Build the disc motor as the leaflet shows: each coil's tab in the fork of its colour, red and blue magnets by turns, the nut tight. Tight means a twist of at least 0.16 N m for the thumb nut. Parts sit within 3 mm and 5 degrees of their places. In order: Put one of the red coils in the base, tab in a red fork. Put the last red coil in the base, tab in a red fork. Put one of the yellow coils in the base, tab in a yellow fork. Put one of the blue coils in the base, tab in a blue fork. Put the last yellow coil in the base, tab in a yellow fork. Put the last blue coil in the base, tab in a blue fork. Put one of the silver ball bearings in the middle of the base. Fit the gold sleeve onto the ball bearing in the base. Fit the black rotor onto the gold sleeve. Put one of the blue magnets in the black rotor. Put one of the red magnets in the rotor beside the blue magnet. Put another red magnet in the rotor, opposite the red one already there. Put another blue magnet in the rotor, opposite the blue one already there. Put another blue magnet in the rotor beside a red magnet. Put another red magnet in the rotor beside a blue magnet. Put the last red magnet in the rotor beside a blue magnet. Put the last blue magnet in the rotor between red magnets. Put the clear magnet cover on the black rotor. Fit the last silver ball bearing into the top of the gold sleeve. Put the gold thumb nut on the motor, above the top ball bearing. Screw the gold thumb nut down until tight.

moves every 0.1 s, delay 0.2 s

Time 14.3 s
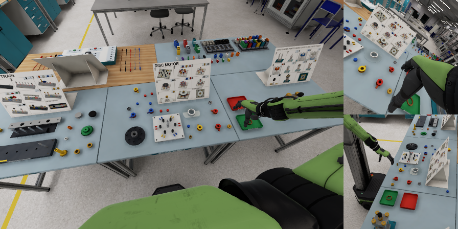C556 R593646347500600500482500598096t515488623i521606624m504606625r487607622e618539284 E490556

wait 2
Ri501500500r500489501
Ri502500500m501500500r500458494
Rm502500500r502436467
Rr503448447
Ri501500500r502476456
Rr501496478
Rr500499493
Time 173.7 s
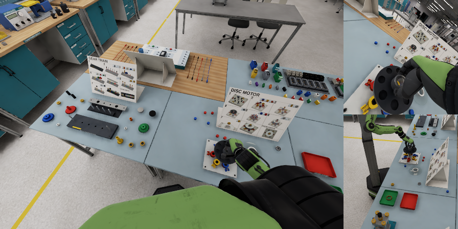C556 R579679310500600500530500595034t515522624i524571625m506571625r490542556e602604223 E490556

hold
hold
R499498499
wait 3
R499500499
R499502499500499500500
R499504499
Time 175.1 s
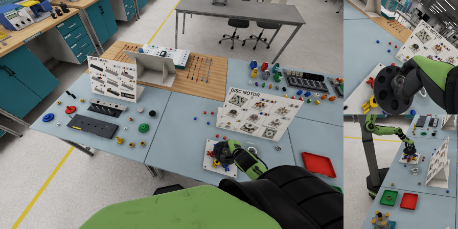C556 R578683310500600500528500596034t515522624i524571625m506571625r490542556e599607222 E490556

R500506500500499500500
R500506499500499500500
R500505499
R500503499500499500500
R500501499
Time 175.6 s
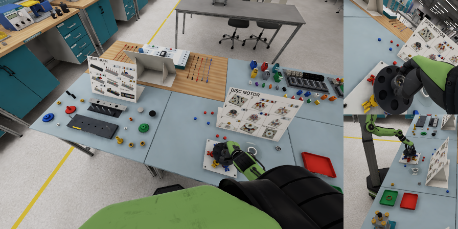C556 R579687310500600500526500597034t515522624i524571625m506571625r490542556e597609221 E490556

R500500499
hold
R499499500
hold
hold
hold
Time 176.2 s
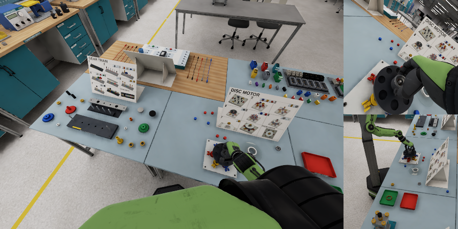C556 R579688309500600500525500597034t515522624i524571625m506571625r490542556e596609221 E490556

R499499500
R499501501
R498502501
R498503500
R499504500
R500503500500499500500
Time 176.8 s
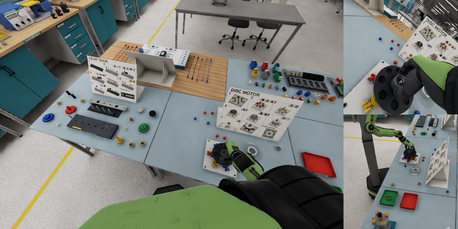C556 R578689310500600500525500597034t515522624i524571625m506571625r490542556e595611221 E490556

R500502500
R500502500
R499501500
hold
hold
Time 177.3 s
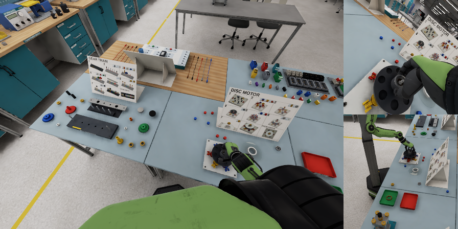C556 R578691310500600500524500597034t515522624i524571625m506571625r490542556e593612221 E490556

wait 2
R500499499
R500500499
R500501499
R500501500
R501502500
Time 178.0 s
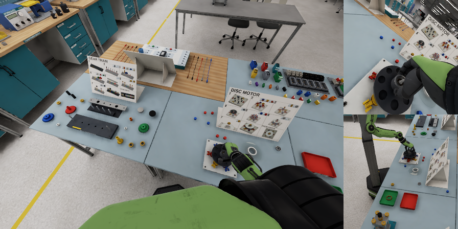C556 R578692310500600499524500597034t515522624i524571625m506571625r490542556e593612221 E490556

R501502500
R500502499500499500500
R499502499
R499502500
hold
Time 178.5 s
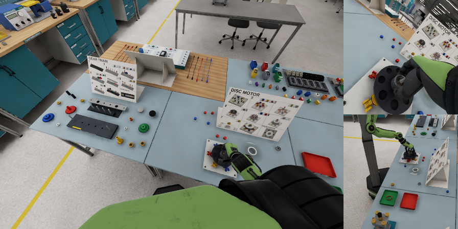C556 R579694309500600500523500597034t515522624i524571625m506571625r490542556e593613221 E490556

hold
R500499499
hold
hold
hold
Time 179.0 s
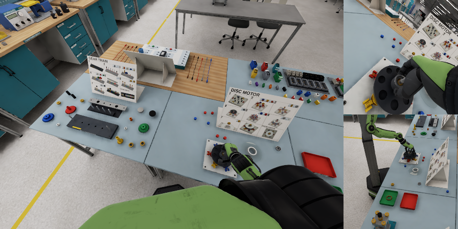C556 R579694310500600500523500597034t515522624i524571625m506571625r490542556e592613221 E490556

R499499500
R499500500
R500501500
hold
hold
R500501500t501517496i499491498m499491498
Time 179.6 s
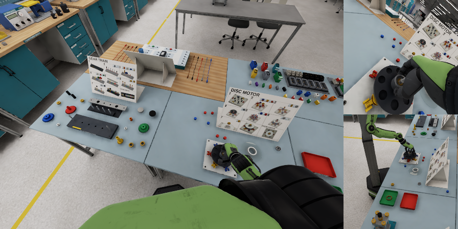C556 R579694310500600500523500597034t515522624i524571625m506571625r490542556e592613222 E490556

Rt500503500i500498500m500498500
Rt500499500i500501500m500501500
Rt500498500i500503500m501503500
Rt500497500i500504500m500504500
Rt500494500i500506500m500506500r500499502
Rt500490500i499510500m500510500r500499505
Rt500492500i499508500m500508500r500499505
Rt500496500r500499506
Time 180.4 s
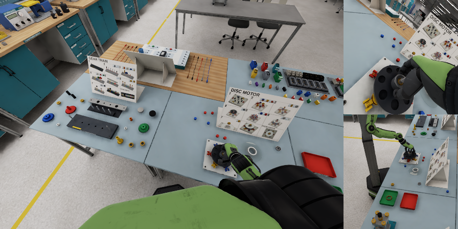C556 R579695310500600500523500597043t515517624i524575625m506576625r490542556e592613222 E490556

Rr500499505
Rr500499504
hold
Rr500500501
Rr500500501
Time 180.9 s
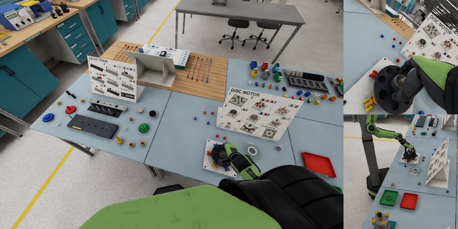C556 R579695310500600500523500597058t515510624i523583625m506583625r490540566e592613222 E490556

hold
R500499500
R502495499
R507492498500501499500
R516492498
R524494497501501499500
R530499496
R534505494500501499500
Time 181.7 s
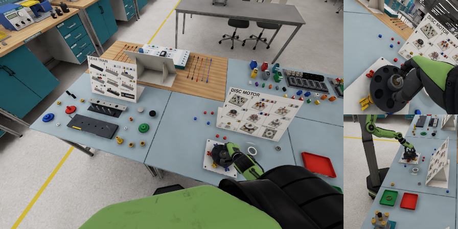C556 R584692309501600500524500597058t515510624i523583625m506583625r490540566e599608222 E490556

R535509492500501499500
R533512490500501500500t500507500i500493500m500493500
R529514488500502501500t500503500i500499500m500499500
R524515486499503501500t500511499i500495500m500495499r500500499
R520515486499502501500t500504500i500495500m500495500r499500500
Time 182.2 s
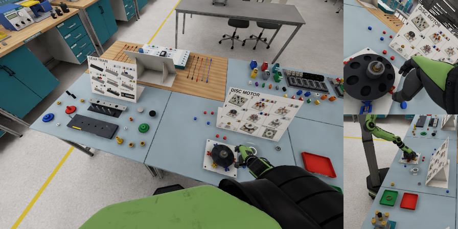C556 R601696304502600500526499596052t515513624i524580625m506580625r490540566e606601224 E490556

R516514487500502501500t500504500i500495500m500495500
R512513490500502501500t500502500i500495500m500496500r500500501
R509511493499502500500t500504500i500498500
R506510494t501515497i499493499m500493498r500501498
R504510496500501500500t500499500i500499500m500500501r500501500
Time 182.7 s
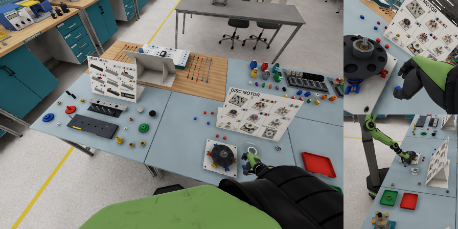C556 R611703298500600500530500595040t515520624i523574625m506575625r490540566e604602223 E490556

R502509498t500507499i500495499m500496499r500500499
R501507499500501500500t499493501i501502500m500501501r500499501
R501505499
R500503500t500495501i500503501
hold
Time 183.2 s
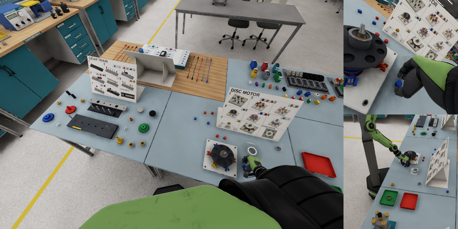C556 R612708296500600500532500595031t515525624i524570625m506571625r490540566e601605223 E490556

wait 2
Rt500503500i500497500m500498500
Rt500505500i500494500m500495500
Rt500505500
Rt500505500i500494500m500495500
Rt500504500i500494500m500495500
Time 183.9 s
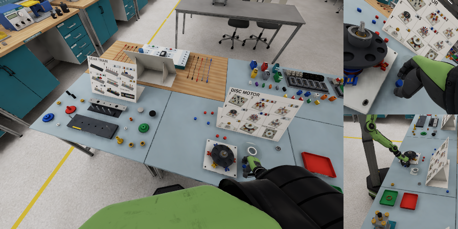C556 R612709296500600500532500595029t515525624i523569626m506569625r490540566e601606223 E490556

Rt500504500i500494500m500495500
Rt500504500i500494500m500495500
Rt500504500i500494500m500495500
Rt500504500i500494500m500495500
Rt500502499i500498499m500499499
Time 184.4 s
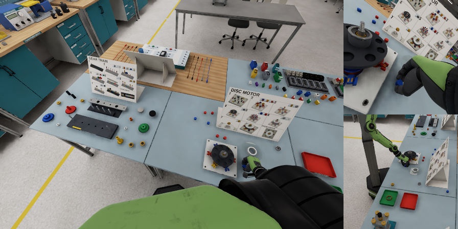C556 R612709296500600500532500595016t515530624i524561626m506562625r490540566e601606223 E490556

Rt500508498i499497498m500498498r500501499
Rt501513496i499495498m500496498r500500497
Rt501515495i499493497m500494497
Rr500500497
Ri498492497m499492497r500500497
